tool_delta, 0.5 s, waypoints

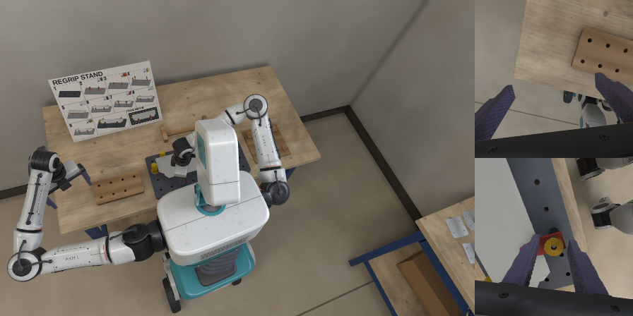R -50 1257 587, 0 100 1, -9 1 -100, 44. L -444 1159 446, 0 100 1, 71 0 70, 128. Base. Camera 1328, 13 87 48, 99 -15 0

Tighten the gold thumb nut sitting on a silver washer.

R500500500500499449500 B500500500
